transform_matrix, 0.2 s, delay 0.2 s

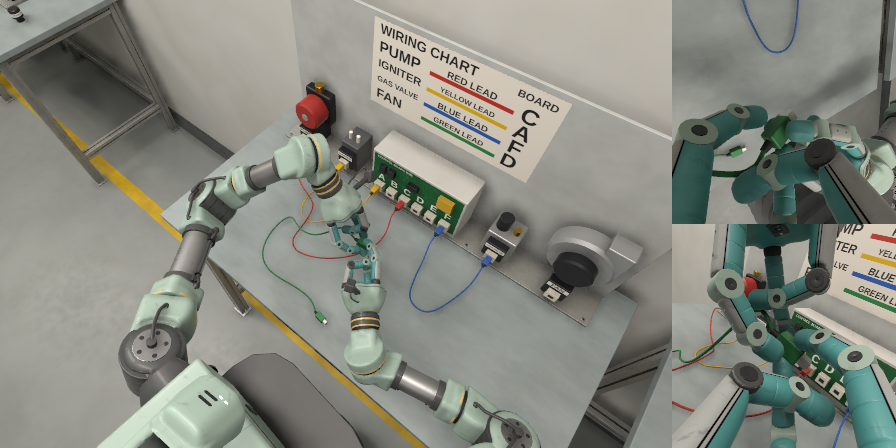R 485 155 1078, 70 72 5, 71 -68 -18, 23, tips 0 28 103, 18 8 150, -9 4 148. L 498 163 1093, 8 -56 -82, 38 -75 55, 36, tips 0 -29 102, 21 -12 147, -21 -12 147. Base. Camera 155 -128 1896, 35 39 -85, 71 -71 -3
right matrix: 0.094 0.712 0.695 0.485 -0.164 -0.678 0.717 0.155 0.982 -0.182 0.053 1.078; gripper: 0.023; thumb: 0.000 0.028 0.103; index: 0.018 0.008 0.150; middle: -0.009 0.004 0.148
left matrix: 0.922 0.378 0.083 0.498 0.357 -0.745 -0.563 0.163 -0.151 0.549 -0.822 1.093; gripper: 0.036; thumb: 0.000 -0.029 0.102; index: 0.021 -0.012 0.147; middle: -0.021 -0.012 0.147
base: 0.000 0.000 0.000

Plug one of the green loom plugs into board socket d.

right matrix: 0.094 0.712 0.695 0.485 -0.164 -0.678 0.717 0.155 0.982 -0.181 0.053 1.079; gripper: 0.007; thumb: 0.000 0.028 0.102; index: 0.010 0.007 0.147; middle: -0.001 0.004 0.144
left matrix: 0.922 0.378 0.083 0.498 0.357 -0.746 -0.563 0.163 -0.151 0.549 -0.822 1.093; gripper: 0.009; index: 0.003 -0.001 0.141; middle: -0.003 -0.001 0.141
